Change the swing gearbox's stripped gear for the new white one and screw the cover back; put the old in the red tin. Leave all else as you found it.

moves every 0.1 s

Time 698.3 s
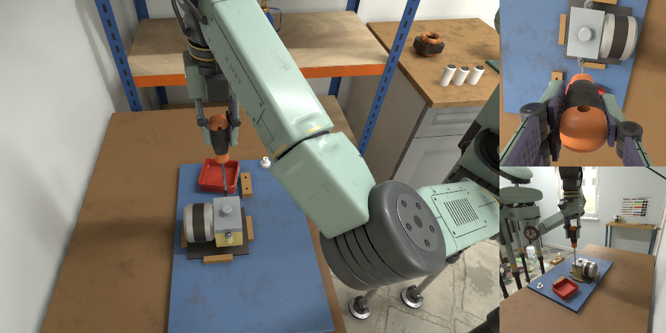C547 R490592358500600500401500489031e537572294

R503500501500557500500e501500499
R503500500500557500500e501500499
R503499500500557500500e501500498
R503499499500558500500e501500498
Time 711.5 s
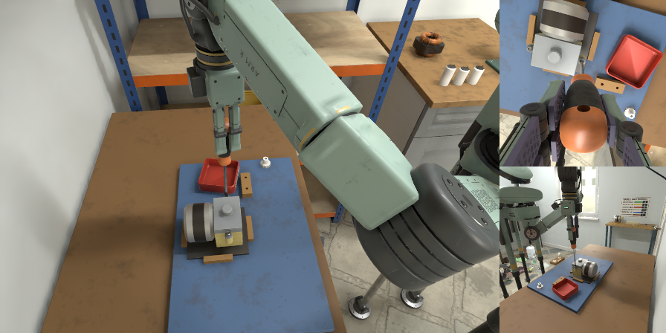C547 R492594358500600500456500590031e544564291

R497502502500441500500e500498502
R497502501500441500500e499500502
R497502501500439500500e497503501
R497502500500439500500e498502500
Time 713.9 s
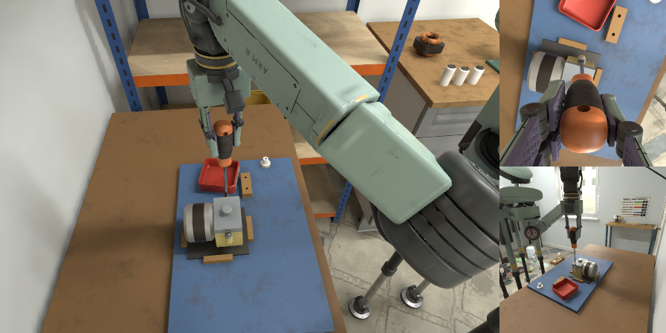C547 R492594356500600500594500535031e548559290

hold
R499497500500505499500
R500492499500512499500
R503487494500521500500
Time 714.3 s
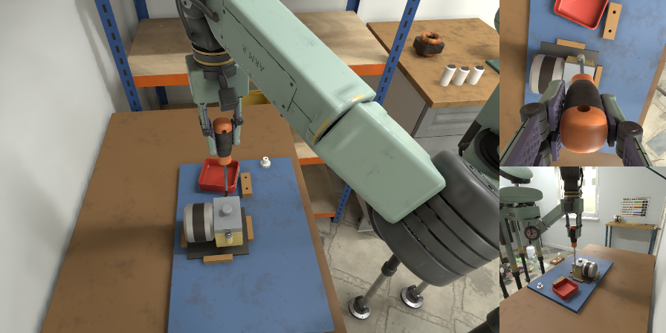C547 R492592356500600500597500523031e548559291

R507485489500529500500
R510489483501540500500e498515487
R511496480501548499500
R510500478500552499500
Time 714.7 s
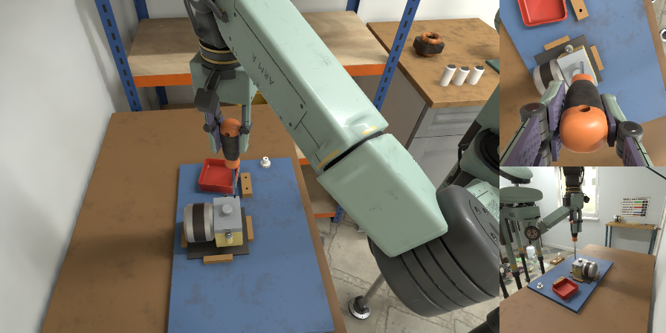C547 R496588348501600501592500461031e547565286

R508500479500553499500e503512486
R503500480500552499500e508502490
R498500478500553499500e511496492
R496500478500553499500e510495494
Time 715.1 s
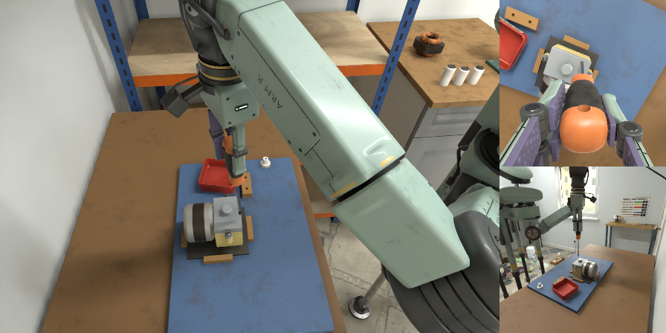C547 R496588338502600500537499407031e550568281

R497500479499552499500e510496493
R504503481500553499500e511500489
R512506482501554499500e514504484
R518508483501553499500e517508481
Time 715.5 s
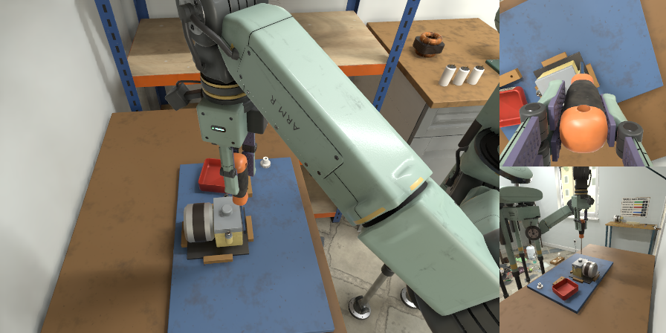C547 R499590330503600498460499408031e555568276

R520509484501553499500e517509481
R521509484501553499500e517510482
R521509484502553498500e518510482
R522509483502553498500e520510482
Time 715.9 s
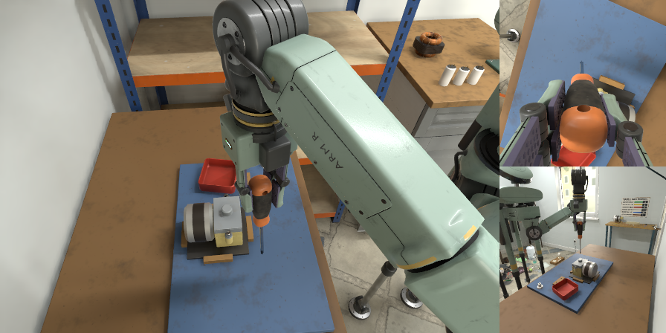C547 R508594323502600499407502464031e563572267

R521509483501553498500e520508484
R518510485500553496500e517501490
R513510488499552492500e513493497
R510510489500552489500e509488502
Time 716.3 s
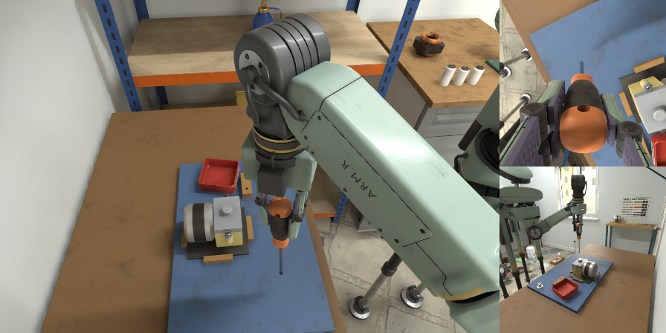C547 R515598317508600495409510541031e570573262

R509511489501550488500e508486504
R508512489502550487500e508485505
R508513489503550486500e506485506
R509514488504545487500e506489503
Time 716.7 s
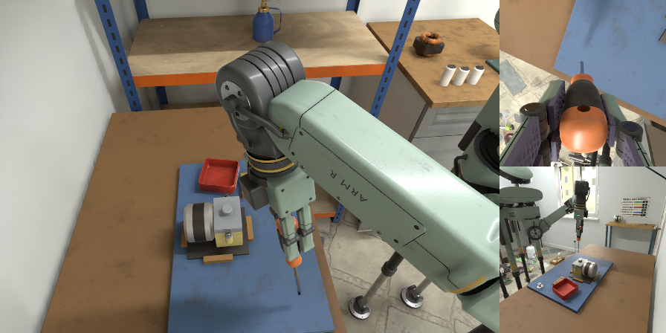C547 R519604312522597487463520591031e573567264

R511515487504538489500e508494500
R510516489503522493500e508501496
R507515493e506506494
R500515495e500507496
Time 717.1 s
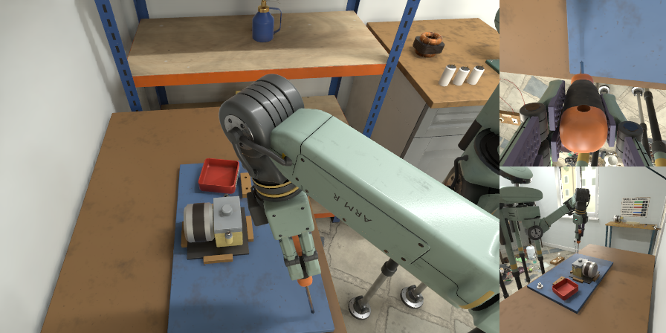C547 R522611308526595484491519598031e577567263

R491514497500500499500e493507499
R479513497e483507503
R469515495500500499500e476509506
R466521493500499499500e476513505
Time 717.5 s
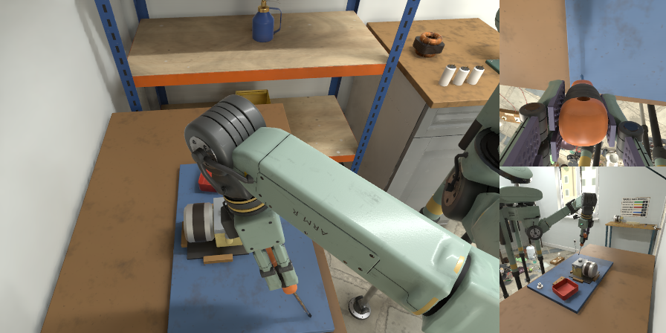C547 R513616306529594483491520598031e569570264

R467524492501499499500e477516505
R470526492e479517504
R472527492501499500500e481517504
R475529492500499499500
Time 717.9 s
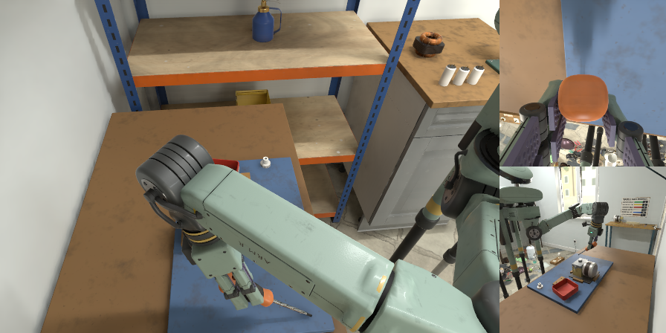C547 R500627303533593485491519598031e559577267

R478532492500499499500
R482534491500500499500e489508504
R486534491e492503504
R490529493500500500500e494507502
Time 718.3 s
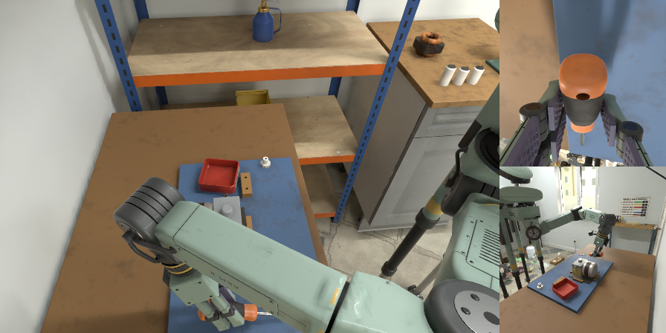C547 R493642299535592485491520598031e553581269

R494523495e494511500
R497513497500500500500e498507499
R499507498500500500515e500503499
hold
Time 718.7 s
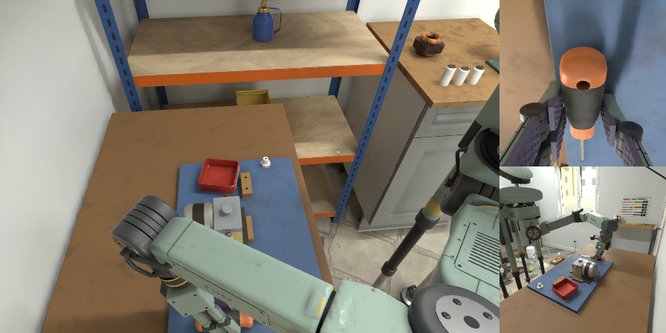C547 R492647298537592485491519598031e551585270

hold
hold
R500501500500500501500
hold
R500500500
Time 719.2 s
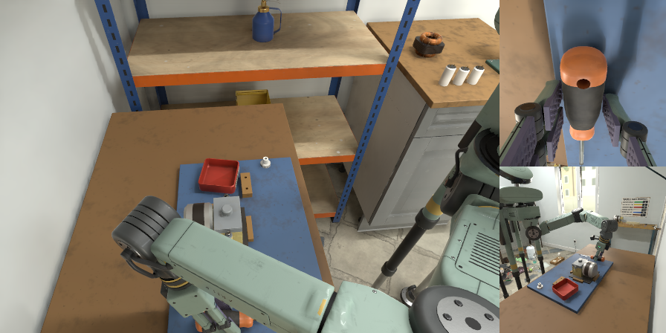C547 R492647298536592485491519598040e552585269

hold
hold
hold
R500488502
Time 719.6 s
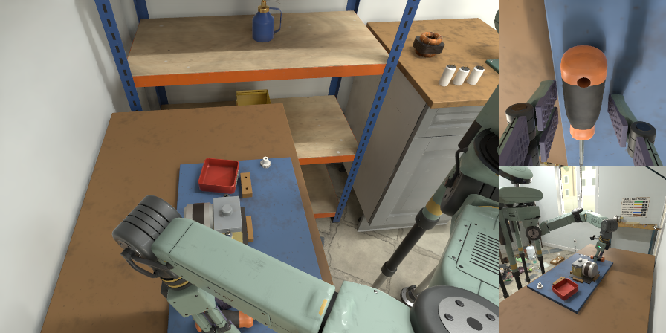C547 R492646298536592485491519598046e552585269

R499475506500500501490
R499466512501500503500
R499464520502500505500
R499466534504501509500
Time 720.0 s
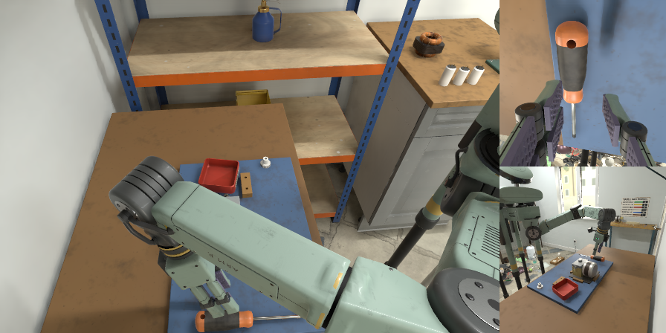C547 R492632305530594487490517598036e553578271

R499470548506501512500
R500474556506501514500
R500476559506501514500e502484508
R499480556506501513500e496494507
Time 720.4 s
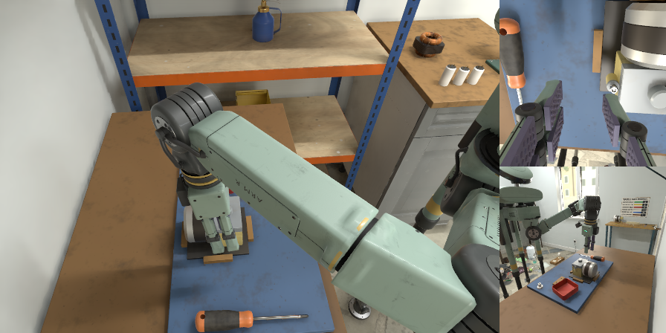C547 R492621329510599495490506599036e554572274

R499482554506501512500e489505506
R499489543505500508500
R500495528
R500499514501500501500
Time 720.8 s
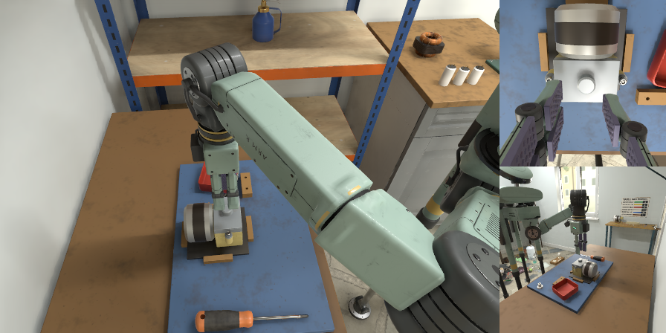C547 R492616345500600500490500599036e550572277

R500500504
hold
R500500500
R500503500
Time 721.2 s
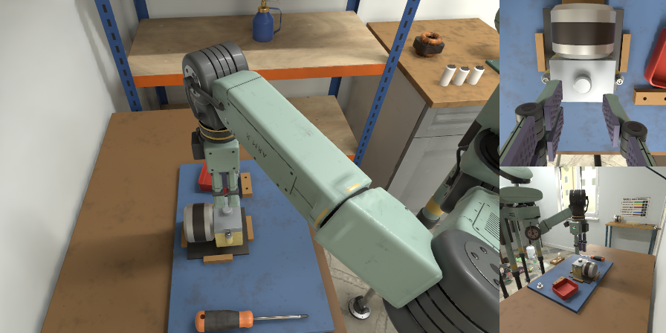C547 R492616345500600500490500600036e550572278

R500514500
R500525500
R500527500
R500523500
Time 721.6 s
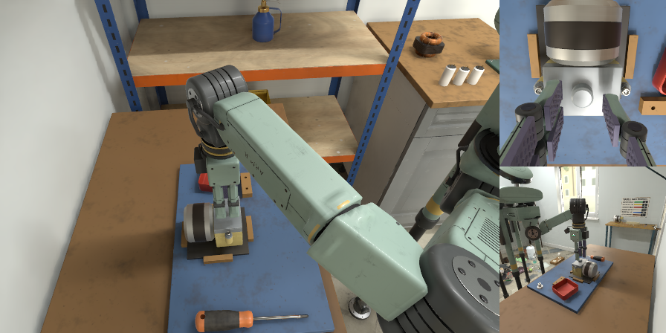C547 R492626345500600500490500600036e549576276

R500514500
R500507500500501500500
hold
hold
R500500500500500500474
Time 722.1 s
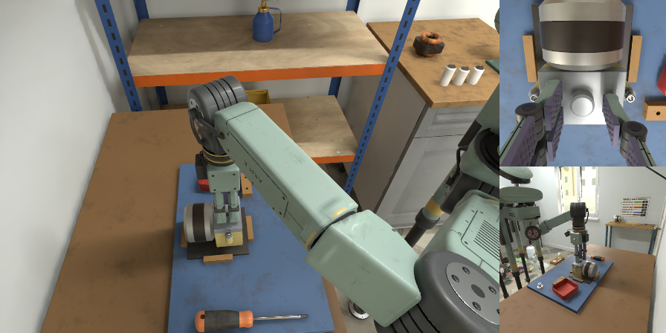C547 R492629345500600500491500600036e548578276

hold
hold
hold
hold
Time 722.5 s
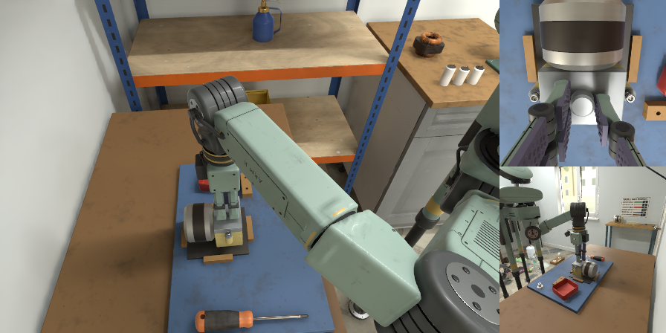C547 R492629345500600500491500600021e548578276

hold
hold
hold
R500499500
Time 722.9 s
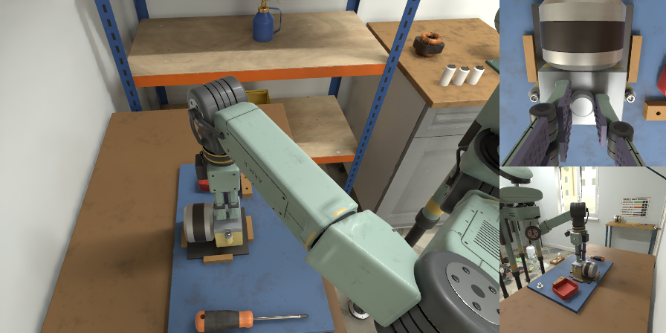C547 R492629345500600500491500600020e548578276

R500496500
R500491500
R500483500
R500477500
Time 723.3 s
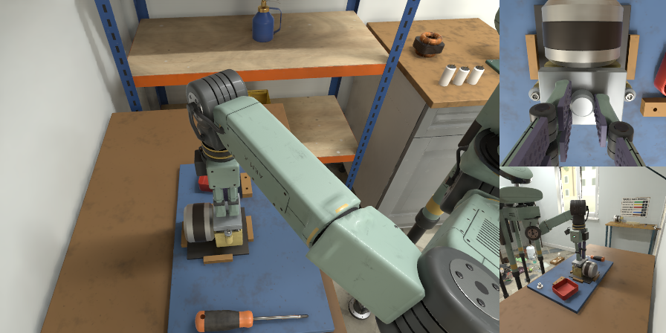C547 R492625345500600500491500600020e549576276

R500484500
R500495500
hold
hold
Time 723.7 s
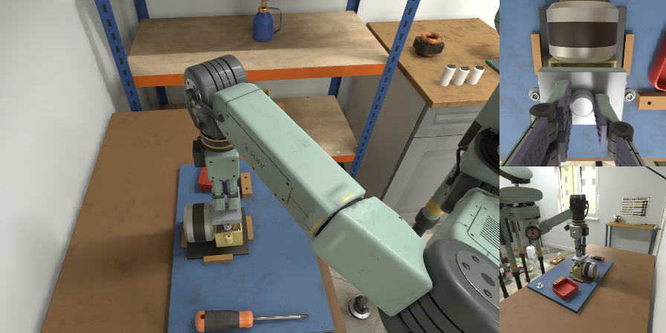C547 R492621345500600500491500600020e549574277

R489495516500506500500
R477492533500511500500
R470494543500514500500
R470498543500515501500
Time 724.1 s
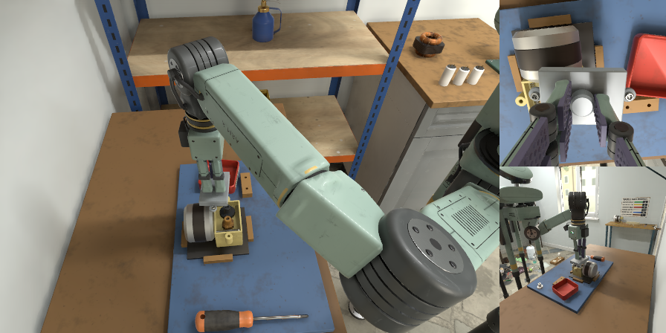C547 R484619357501600500504500600020e539575288

R470501543500515501500
R470504543500515501500
R470509542500515501500
R471514541500515501500
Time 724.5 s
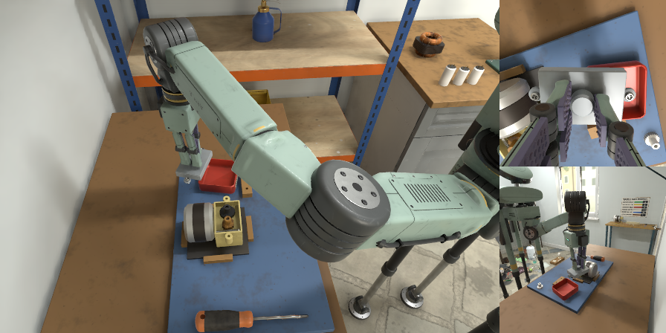C547 R471620375501600500527500596020e528578308

R474522537500514501500
R478528532501512502500
R486527520501507502500
R493522509
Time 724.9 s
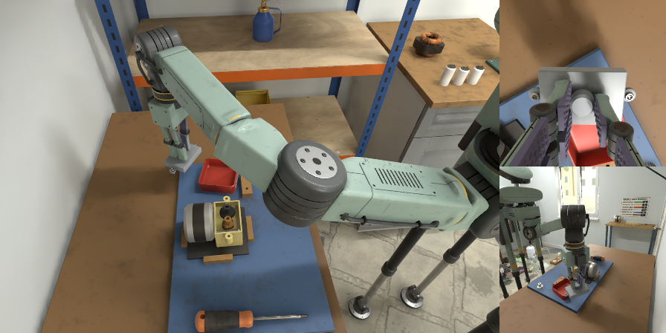C547 R462631389501600500542500591020e522585322

R498512502
hold
hold
hold
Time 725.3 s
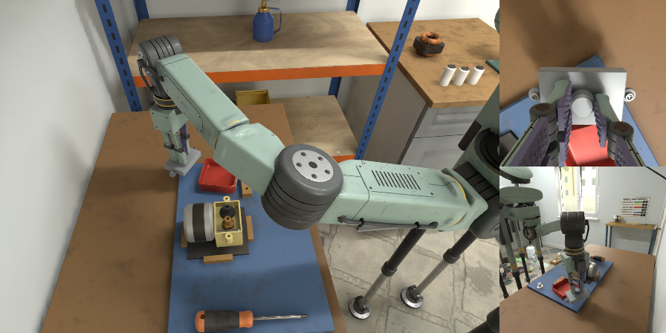C547 R462634389500600500542500591020e521586322

R500510499
R500520499
R500523499
R500520500
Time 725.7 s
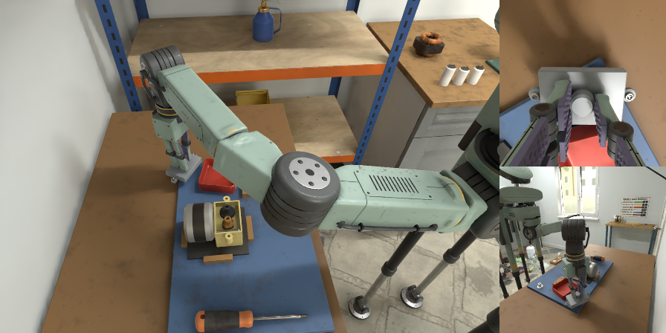C547 R462640389500600500542500591020e521589321

R500513500
R500507500500500500516
hold
hold
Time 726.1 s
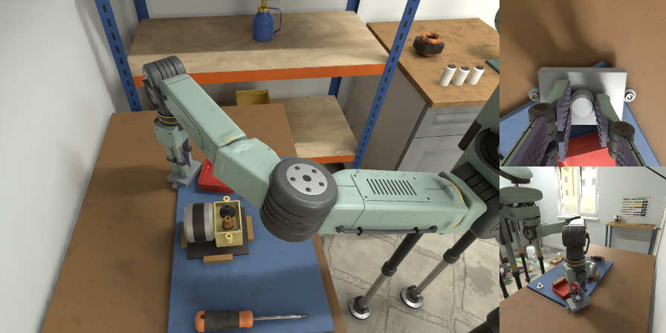C547 R462644389500600500542500591024e520591320

hold
hold
hold
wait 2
R501487500500497500500
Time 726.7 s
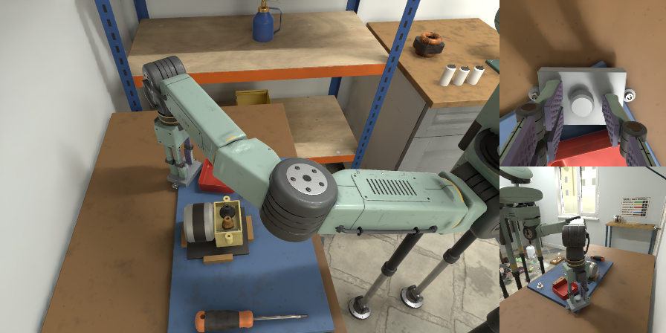C547 R462644389500600500542500591036e520591320

R502473498500492500484e504483501
R507467490500477500500e508476493
R512469481500461500500e511477482
R517474473500454500500
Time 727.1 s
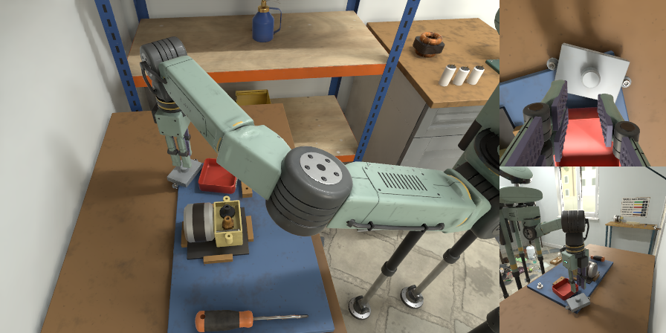C547 R465632385499600500511500599023e523583317

R521478468500452499500
R522484465500452499500
R523488465500452499500e520488464
R524491464500452499500e521494463
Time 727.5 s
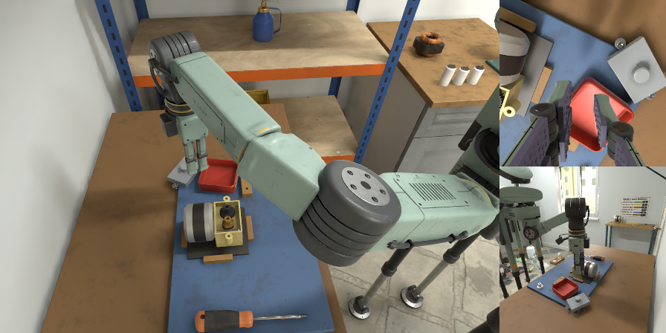C547 R474624370499600500442500582020e531575301

R524492463500452499500e523495464
R524494463500452499500e523500464
R524496463500453499500e525498465
R523500464500458499500e525501467
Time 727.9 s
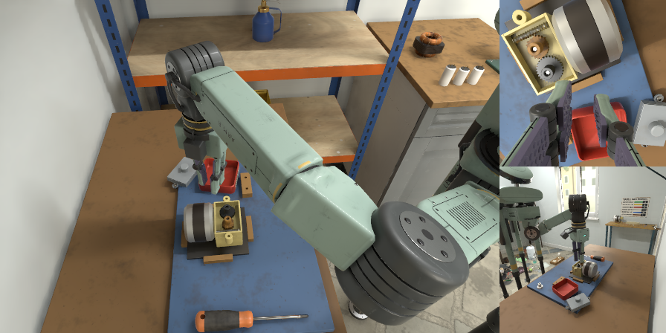C547 R484621355500600500403500525020e542574286

R522502466500464499500e524506469
R518505473500479499500e518508477
R511506482
R505505492
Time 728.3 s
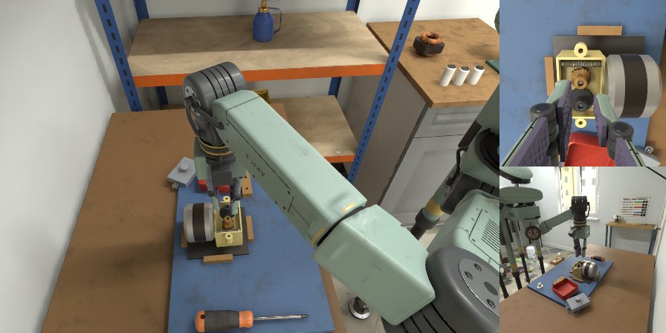C547 R492623343500600500400500491020e550576275

R502502498
hold
hold
R500512500
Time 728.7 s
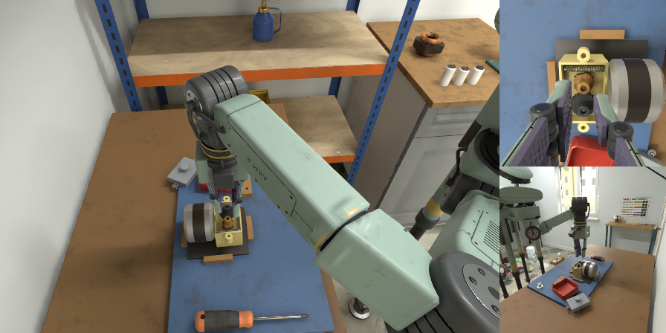C547 R492624342500600500400500491020e550576275

R500524500
R499526499
R500520500
R500512500
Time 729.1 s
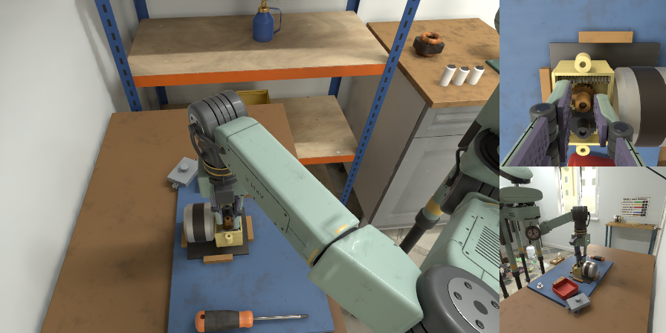C547 R492634342500600500400500491020e550581273

R500506500
hold
hold
R500500500500499500480
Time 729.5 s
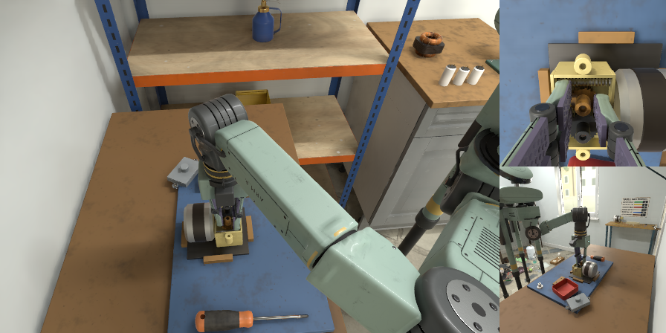C547 R492635342500600500400500491020e549581273

hold
hold
hold
hold
